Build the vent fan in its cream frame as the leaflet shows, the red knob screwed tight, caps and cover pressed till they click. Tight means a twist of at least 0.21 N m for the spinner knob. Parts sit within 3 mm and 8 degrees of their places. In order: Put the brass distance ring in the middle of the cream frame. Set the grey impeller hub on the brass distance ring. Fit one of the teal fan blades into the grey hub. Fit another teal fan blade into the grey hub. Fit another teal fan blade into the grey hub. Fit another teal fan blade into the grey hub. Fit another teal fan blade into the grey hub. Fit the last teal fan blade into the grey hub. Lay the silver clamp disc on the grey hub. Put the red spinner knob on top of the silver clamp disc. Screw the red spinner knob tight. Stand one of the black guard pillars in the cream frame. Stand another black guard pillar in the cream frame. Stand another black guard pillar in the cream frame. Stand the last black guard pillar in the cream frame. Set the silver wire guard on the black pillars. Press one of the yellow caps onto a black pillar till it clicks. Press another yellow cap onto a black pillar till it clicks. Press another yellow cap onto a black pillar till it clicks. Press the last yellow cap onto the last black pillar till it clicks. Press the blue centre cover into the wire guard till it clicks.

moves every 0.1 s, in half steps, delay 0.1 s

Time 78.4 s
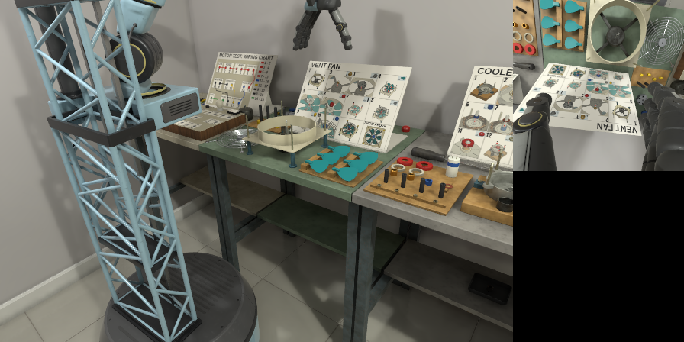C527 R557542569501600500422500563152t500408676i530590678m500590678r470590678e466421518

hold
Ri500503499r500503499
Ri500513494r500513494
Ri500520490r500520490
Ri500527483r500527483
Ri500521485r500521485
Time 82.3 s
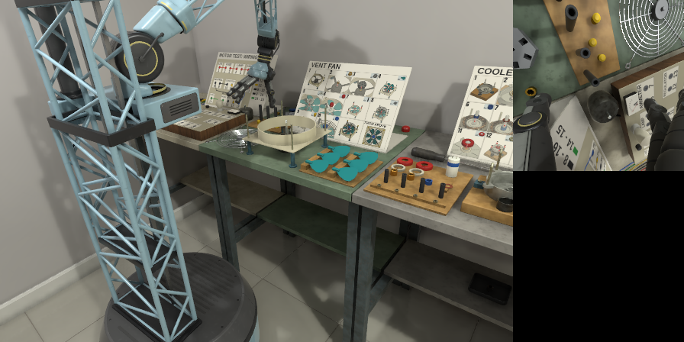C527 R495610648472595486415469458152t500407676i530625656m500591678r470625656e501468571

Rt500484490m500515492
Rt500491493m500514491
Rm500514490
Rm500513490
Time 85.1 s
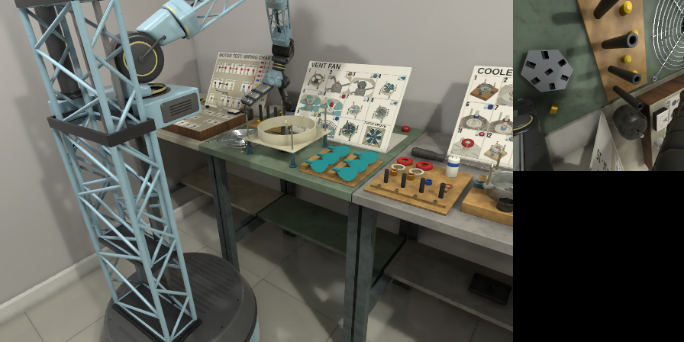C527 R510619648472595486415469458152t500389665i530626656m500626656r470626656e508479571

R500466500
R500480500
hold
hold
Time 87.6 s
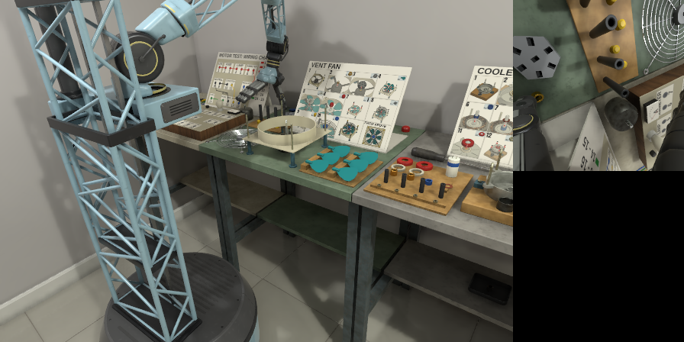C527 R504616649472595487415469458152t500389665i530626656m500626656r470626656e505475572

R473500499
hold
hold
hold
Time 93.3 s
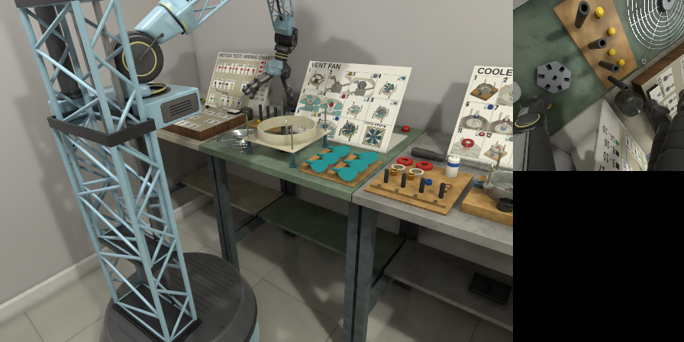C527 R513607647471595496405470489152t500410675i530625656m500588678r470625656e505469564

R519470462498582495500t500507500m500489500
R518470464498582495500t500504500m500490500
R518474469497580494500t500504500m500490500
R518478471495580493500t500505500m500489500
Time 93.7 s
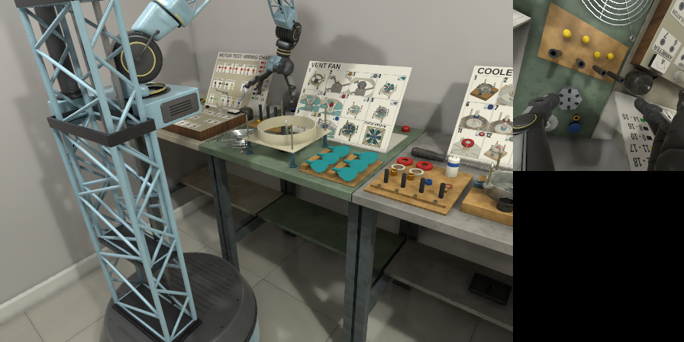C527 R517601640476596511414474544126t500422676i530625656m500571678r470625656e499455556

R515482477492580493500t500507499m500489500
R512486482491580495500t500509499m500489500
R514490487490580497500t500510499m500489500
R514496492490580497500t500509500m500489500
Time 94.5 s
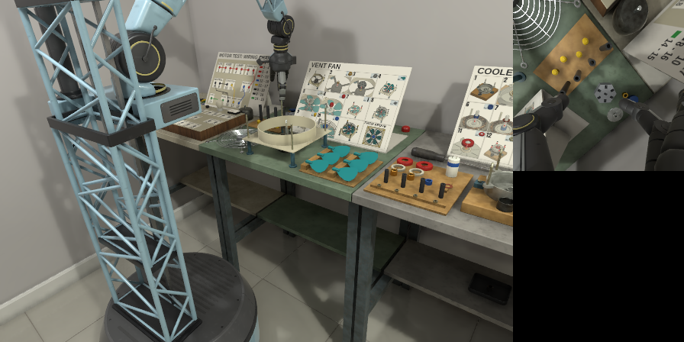C527 R524597634498599515507485599080t500439676i530625656m500543673r470625656e476441566

R512518520489580503500t500510499m500490492
R511524525491580504500t500510494m500490496e459530578
R510528531494580503500t500511489m500494499
R509532537494582503500t500511486m500495500
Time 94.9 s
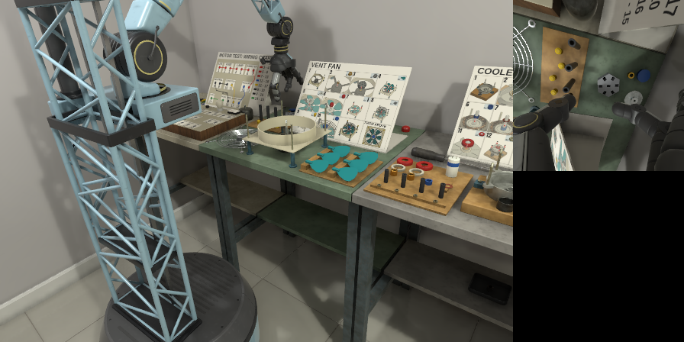C527 R526600638501600508561493579054t500452674i530625656m500530660r470625656e468445580

R512536541495582504500t500510487m500496500
R512542548498580503500t500509492
R515546552498578503500t500508497
R519550556499574502500t500507500
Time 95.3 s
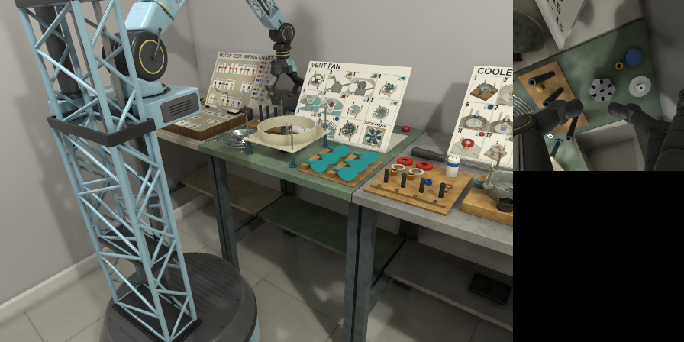C527 R529608646501600504595498532035t500466658i530625656m500524660r470625656e463455595

R522552558499568502500t500506500
R521544548502554501500t500503500i500499501m500499500r500499501
R520534539503540499500t500504499i500496503m500495498r500496503
R514526528501530498500t500502500i500500501m500500501r500500501
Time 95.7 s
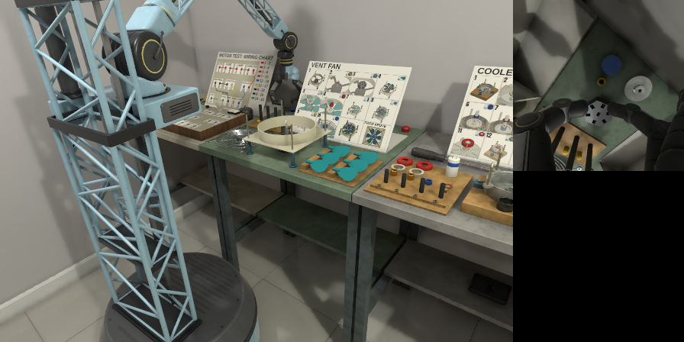C527 R533618657500600503599500485027t500473658i530625657m500523660r470625657e462470608

R511522525501522498500t500502499i500499501m500497499r500499501
R508514514501512498500t500500501i500502498m500502501r500502498
R504504505i500501499
Ri500502498
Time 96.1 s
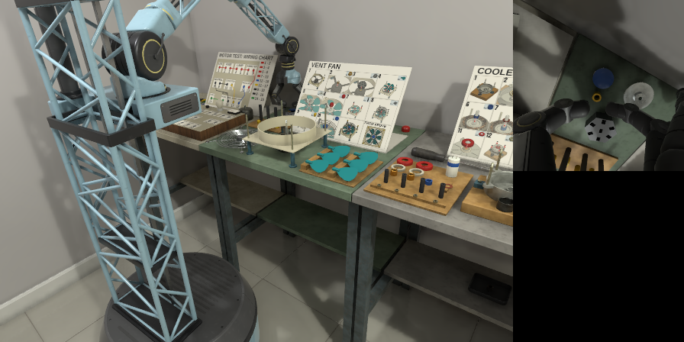C527 R535622662502600503595500468023t500475657i530622659m500521659r470623658e462476612

Ri500501499
R500502500i500501499m500501500
R496516500
R492532502
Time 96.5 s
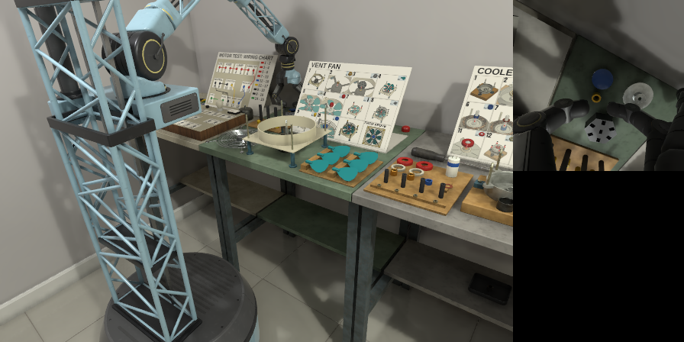C527 R535622662502600504595499467025t500474658i530623658m500523660r470624657e462476612

R492538502i500503498
R496528500i500502499
R498514499
Ri500499501
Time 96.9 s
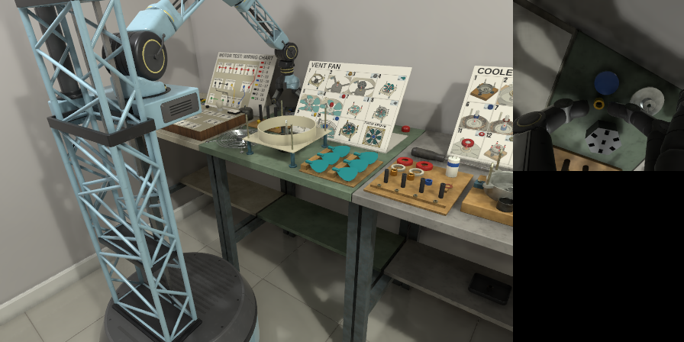C527 R534628662501600503595500468026t500474658i530626656m500523660r470624657e463480613

hold
hold
Rt500502500m500498500
Rt500505500m500495500
hold
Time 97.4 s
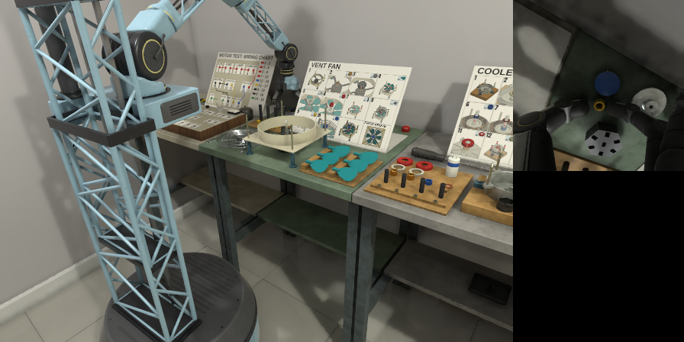C527 R534629662501600503595500468024t500475658i530625657m500522660r470624657e463480613

Rt500504500m500495500
Rt500504500m500495500
Rm500495500
Rt500504499m500495500
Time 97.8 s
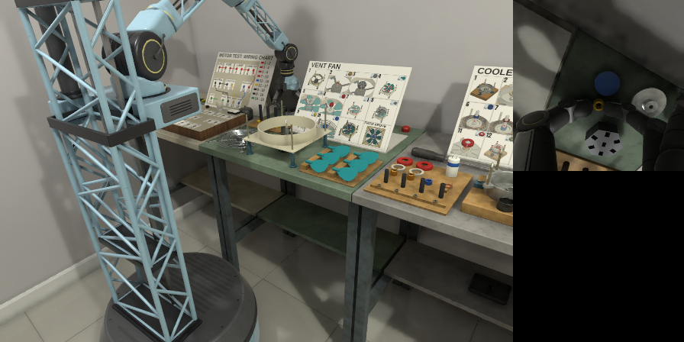C527 R534629662501600503595500468013t500480659i530625657m500516660r470624657e463480613

Rt500504499m500495500
Rt500500499m500498499
Rt500502498i500497502m500495497r500498502
Rt500503497i500494505m500494496r500495504
Rt500506497i500493506m500492496r500493506
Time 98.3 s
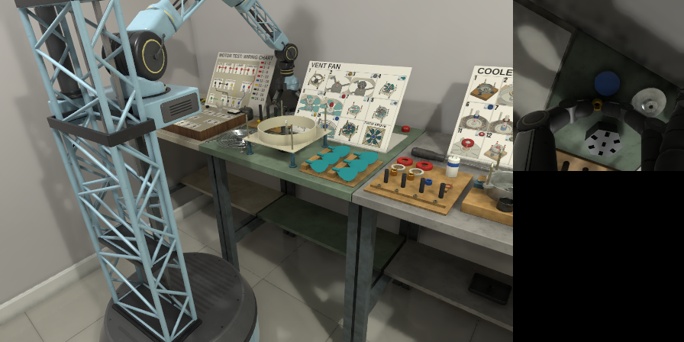C527 R534629662501600503595500468010t500480658i530623659m500514660r470623658e463480613

Ri500492506m500491496r500492506
Ri500505496r500503498
Ri500505496r500505496
Ri500506495m500491495
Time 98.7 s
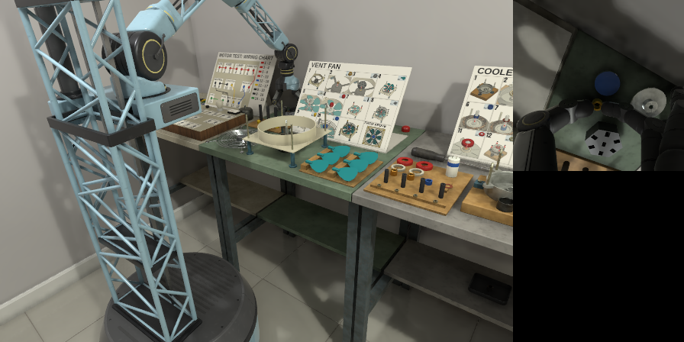C527 R534629662501600503595500468010t500481658i530620661m500514660r470620661e463480613

Ri500502498r500504496
Ri500502498r500503498
Ri500503497r500501499
Rr500501499
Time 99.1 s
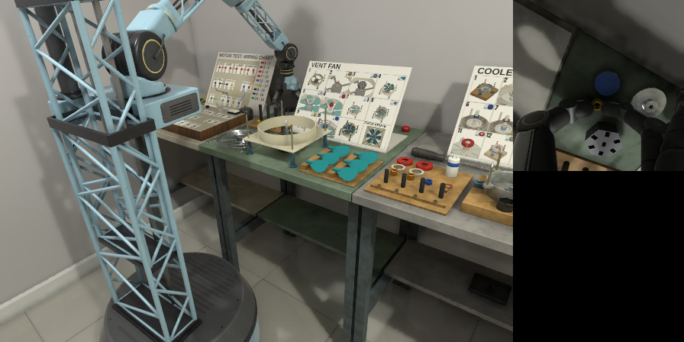C527 R534629662501600503595500468010t500481658i530624658m500514660r470626656e463480613

hold
hold
hold
R501484498
R498466495500496500500
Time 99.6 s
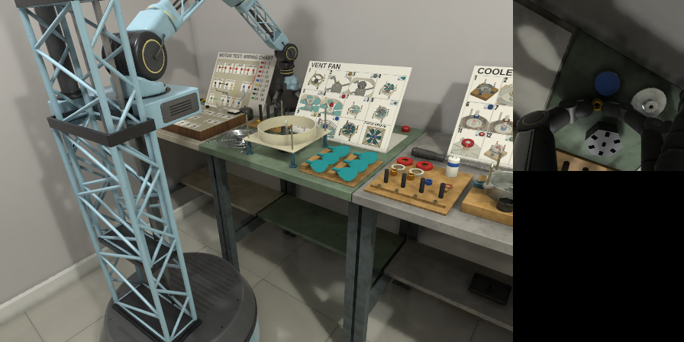C527 R534629662501600503595500468010t500481658i530626656m500514660r470621660e463480613

R490454481500488500500
R479454463500480500500
R470450444499470502500
R459444426499462502500
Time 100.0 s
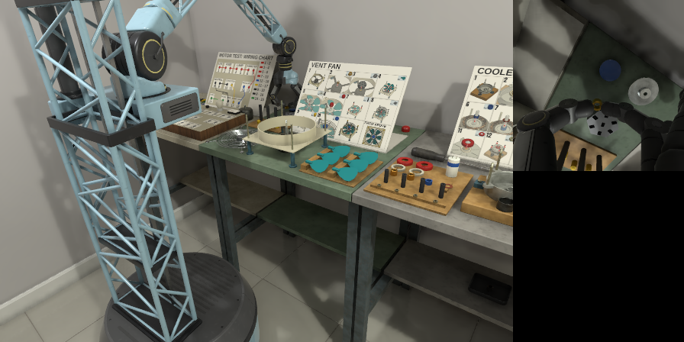C527 R531620657502600504598499478010t500481658i530626656m500514660r470621660e461472610

R450442413499456502500
R443442406499454502500
R435442407499456502500
R432440409499460502500
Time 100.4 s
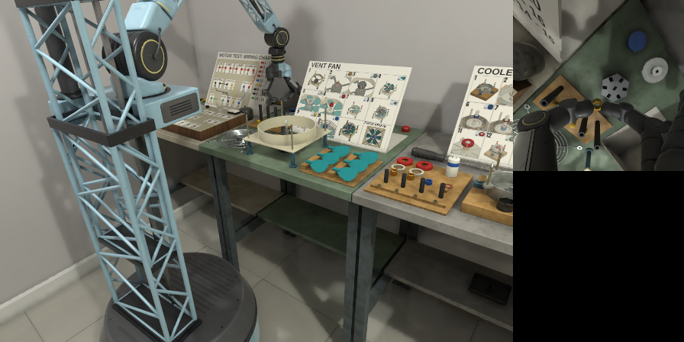C527 R521609640500600504600499509010t500481658i530626656m500514660r470621660e459454596

R428442412499466502500
R431444411499470502500e459426426
R442448403498472503500
R457454396496474503500
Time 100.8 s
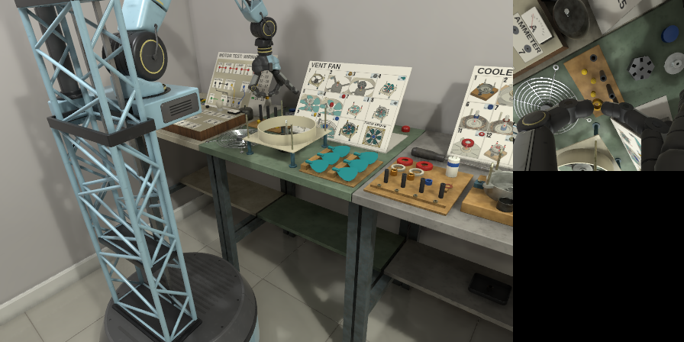C527 R506597622500600505595499533010t500481658i530626656m500514660r470621660e452436580

R487464387496474503500
R511474382499474502500
R529484379499476502500
R539490377499478502500
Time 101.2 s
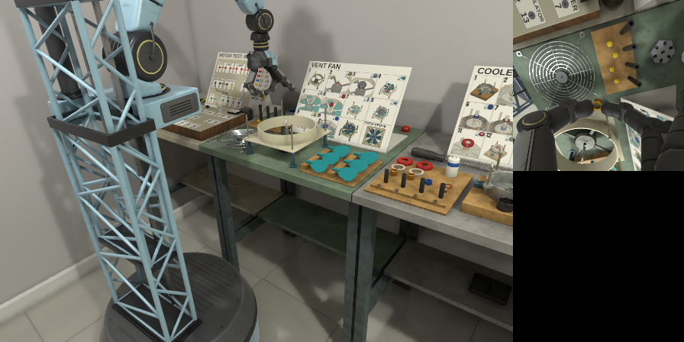C527 R504590598499600504587499550010t500481658i530626656m500514660r470621660e450426563

R546498381497480501500
R548504382497482501500
R547508384499482502500
R544508385499482502500
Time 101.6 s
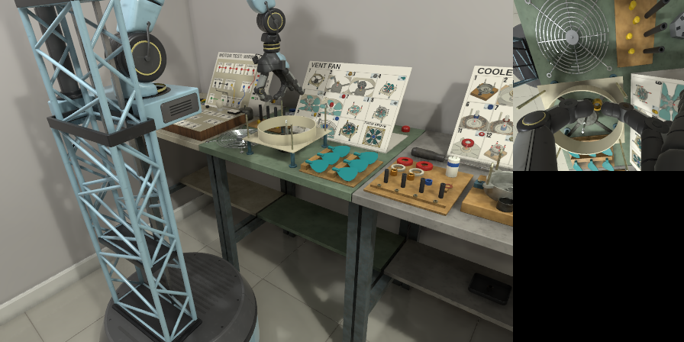C527 R513590574498600503579500562010t500481658i530626656m500514660r470621660e456423550

R537514393498482499500
R528522408498482499500
R517530441500488500500
R509532471500494500500
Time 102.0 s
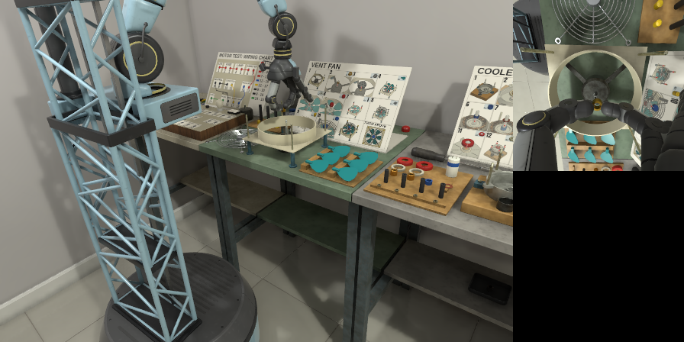C527 R520594553497600503570500572010t500481658i530626656m500514660r470621660e465424540

R502522492
hold
R500500500498500499500
hold
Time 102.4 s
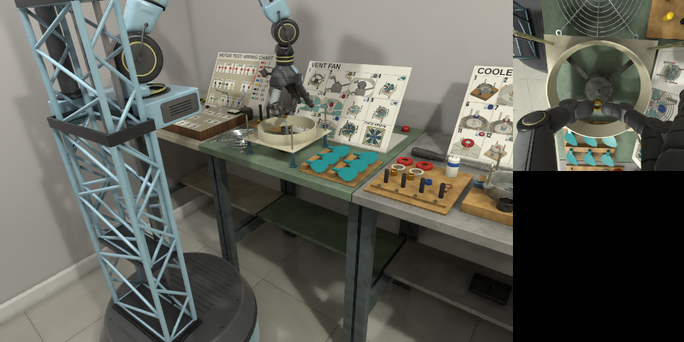C527 R521597551497600503569500573010t500481658i530626656m500514660r470621660e470426539

hold
R503502502
R508506502497500501500
R508508502
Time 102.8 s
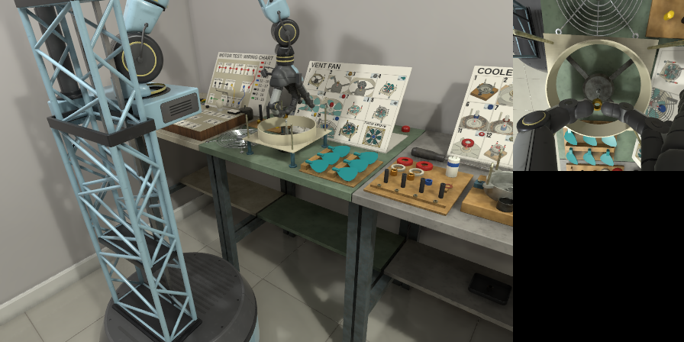C527 R521598551497600502569500573010t500481658i530626656m500514660r470621660e470426539

R502508501
R498510499
R498516499
R500524500
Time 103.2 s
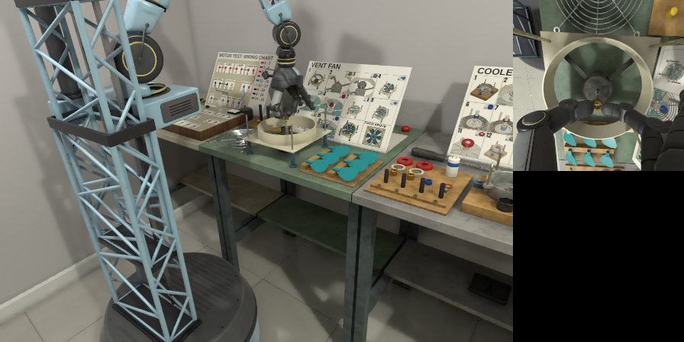C527 R522600551497600501569501573010t500481658i530626656m500514660r470621660e471428541

R500526500
R500526500
R500522500
R500520500
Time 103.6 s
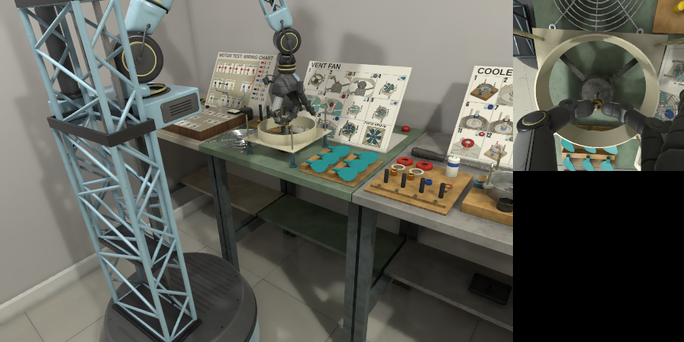C527 R522605551497600501569501573010t500481658i530626656m500514660r470621660e476430542

R500516500503500499500
R500516500507500495500
R498518499510500490500
R498522499514500487500r500502498
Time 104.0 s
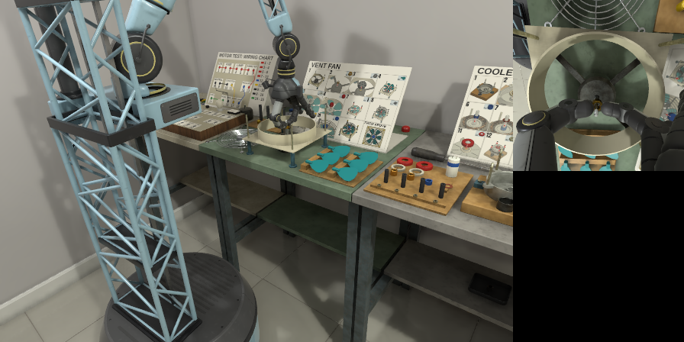C527 R522608551499600504569498573010t500480658i530626656m500514660r470621660e479432540

R500520500514502487500
R498518499513502489500
R500514500512500491500r500502498
hold
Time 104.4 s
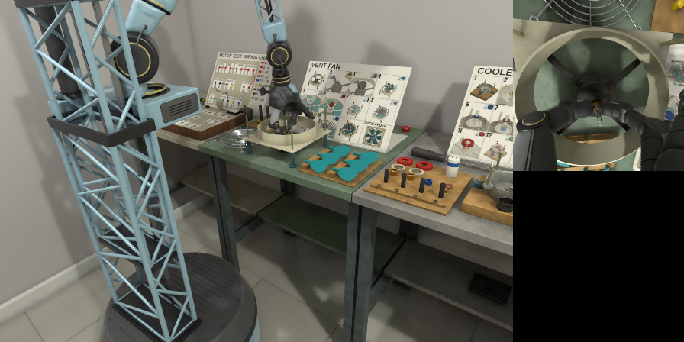C527 R522613551507599512569486571010t500480658i530626656m500513660r470620661e485433529

R502502501
hold
hold
Rt500505498m500494497r500502498
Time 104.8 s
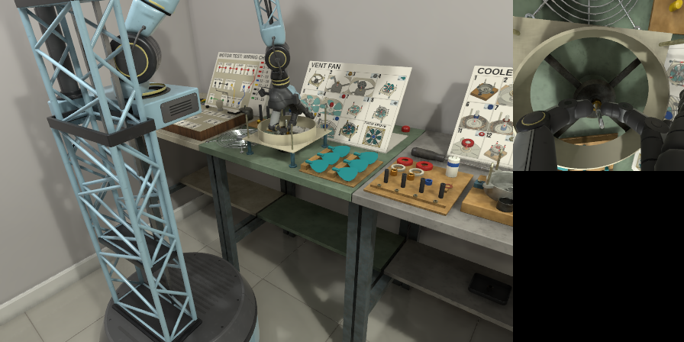C527 R522613551509599514568483571010t500480659i530626656m500513660r470619662e487434523

Rt500502499m500498499r500501499
Rt500499500m500501500r500501500
hold
Rt500499500m500502500
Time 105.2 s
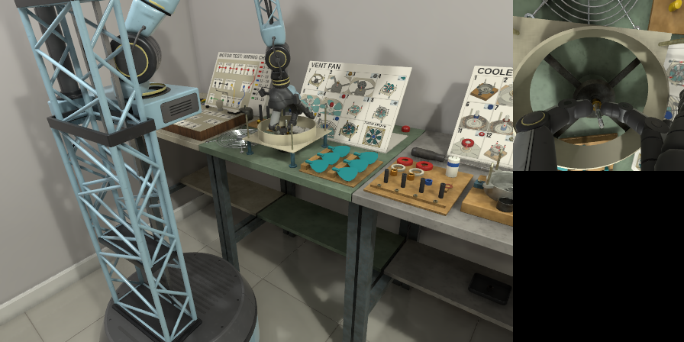C527 R522613551509599515568483571010t500479659i530626656m500513660r470619662e487434523

Rt500498500m500502500
Rt500496500m500504500
Rt500493500m500508500r500502499
Rt500494499i500499501m500509500r500503497
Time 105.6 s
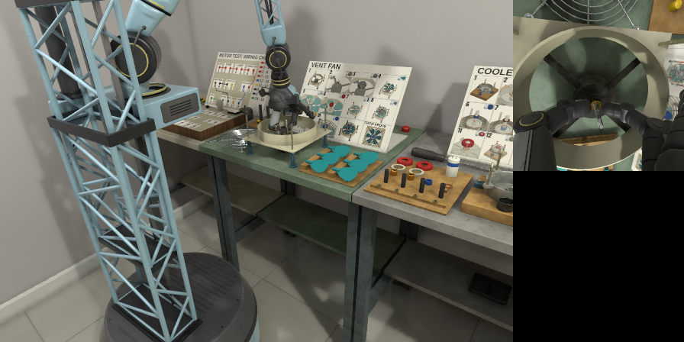C527 R522613551509599515568483571016t500477659i530626656m500517660r470620661e487434523

Rt500497499r500503497
Rr500503497
Rt500501500
hold
R500496500r500501499
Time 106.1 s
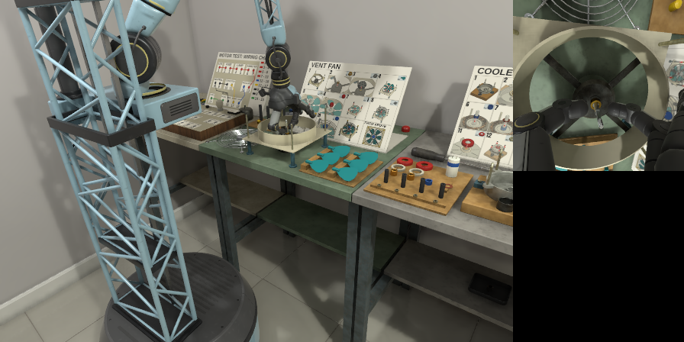C527 R522613551509599515568483571028t500473658i530625657m500524660r470624657e487434523

R500488500497500501500
R500478500495500504500
R499468502492500507500
R502456501487500511500
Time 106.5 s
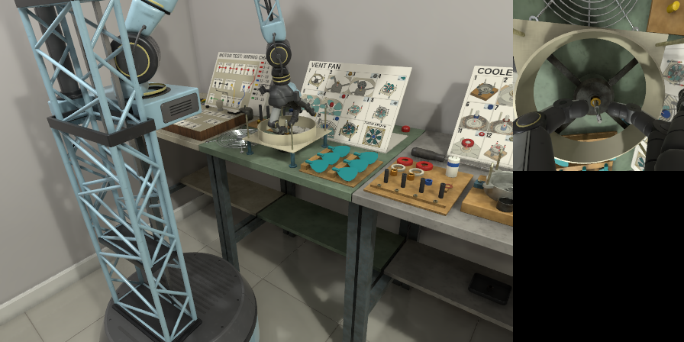C527 R522610551507599513568486572028t500473658i530625657m500525660r470624657e484433526

R503446504486500513500
R501444503486500513500
R503448499487500511500
R503462499
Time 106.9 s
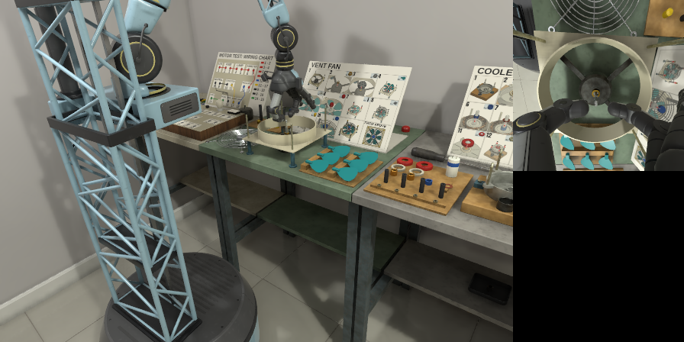C527 R522600551499600504569498572028t500473658i530625657m500525660r470624657e473427537

R502476501
hold
R500498500
hold
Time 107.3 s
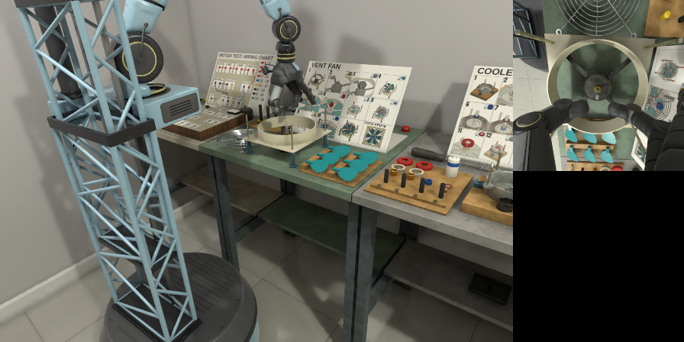C527 R522595551497600502569501572028t500473658i530625657m500525660r470624657e468425539

hold
hold
Rt500492508i500495504m500507507r500496504
Rt500474519i500485512m500528518r500485512
Rt500450519i500474517m500551518r500474517
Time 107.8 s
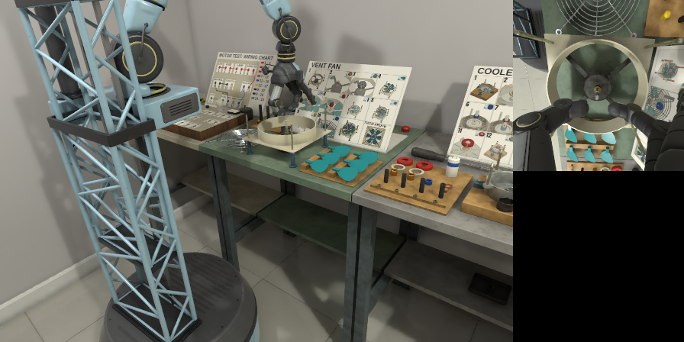C527 R522595551497600502569501572031t500472660i530624658m500526662r470624657e468425539

Rt500446510i500472516m500555508r500473516
Rt500462501i500480510m500536500r500480510
hold
Rt500491497m500505499
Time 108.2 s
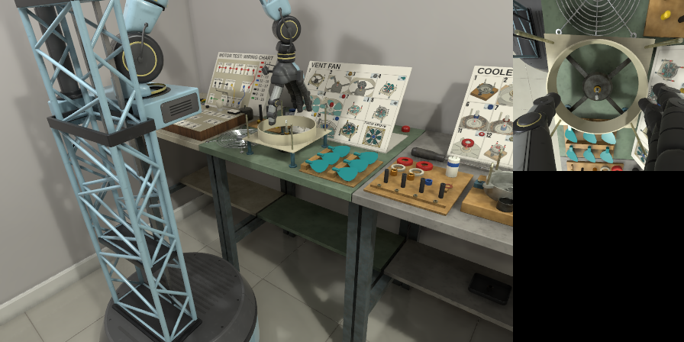C527 R522595551497600502569501572145t500416679i530594676m500585679r470595676e468425539

hold
R501498503500498500500t500498499i500497501m500499500r500497501
R510494524500490500500t500504499i500493500m500494500r500494500
R519488552500480500500t500508500i500491500m500491500r500491500
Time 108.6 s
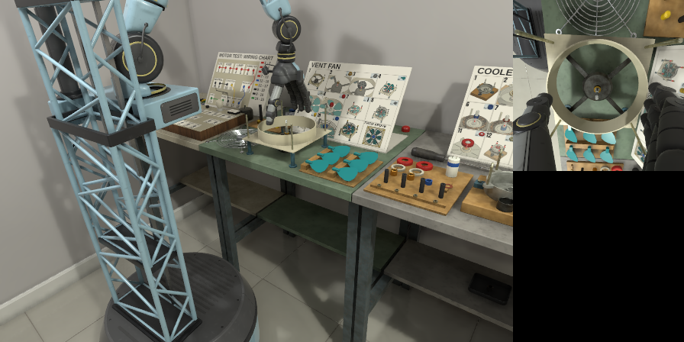C527 R522595551497600502569501573152t500409676i530590678m500590678r470590678e468425539

R524484584500464500500t500510500i500490500m500490500r500490500
R522482608500448500500t500510500i500490500m500491500r500490500
R515484621498438499500t500508500i500490500m500490500r500490500
R508490626499434497500t500507500i500490500m500490500r500490500
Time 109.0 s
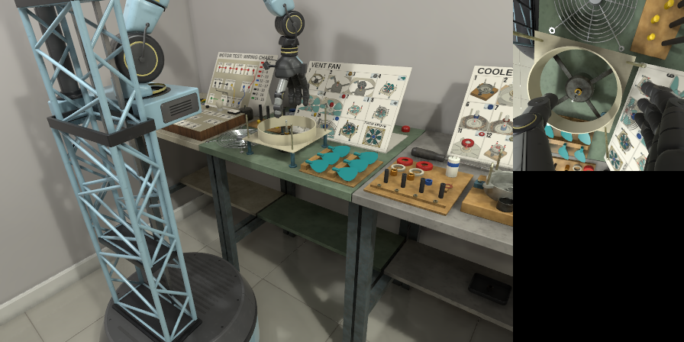C527 R526592567497600501550501587134t500420677i530577678m500577679r470577678e468427544

R502496627501436498500t500506499i500490500m500490499r500490500
R503504626503442499500t500506499i500489500m500489500r500489500
R503512626503448499500t500507499i500489500m500489500r500489500
R501522625502454497500t500508500i500489500m500489500r500489500
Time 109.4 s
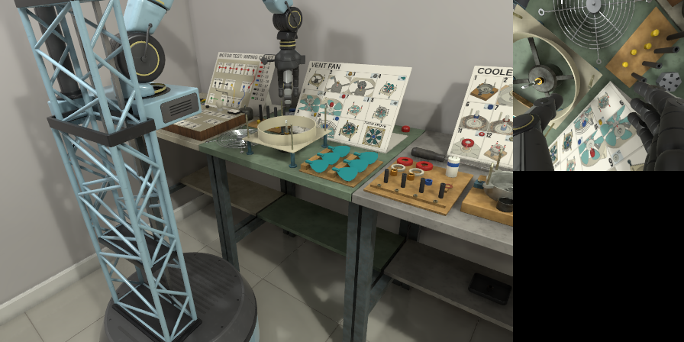C527 R528591593498600499507501600113t500428676i530564678m500564678r470564678e470431553

R498532623502462497500t500509500i500489500m500489500r500489500
R497542620504466497500t500510500i500495500m500490500r500490500
R498554614503470499500t500510500i500495500m500495500r500495500
R502562607503474499500t500510500i500495500m500497500r500497500
